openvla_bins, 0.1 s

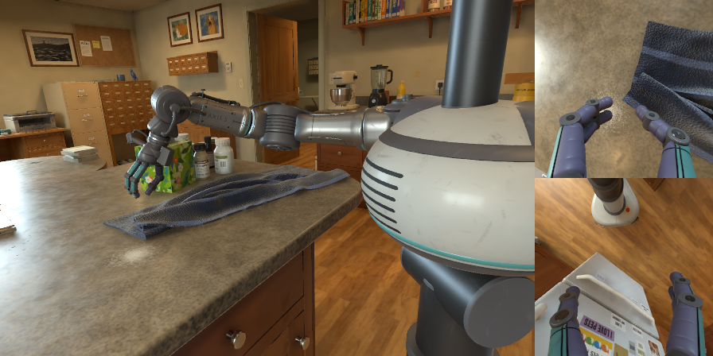R 502 -57 454, 5 96 28, -13 -28 95, 83, tips 0 -50 96, 8 49 97, -8 49 97. L -237 24 609, -38 90 20, 44 -2 90, 22, tips 0 17 96, 8 -16 96, -8 -16 97. Camera 1197, -5 -96 -28

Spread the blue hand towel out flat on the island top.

128 128 128 128 128 128 255 128 128 128 128 128 128 128 128 128 129 129 129 118 150 133 67 128 128 128 128 128 128 128 128 128
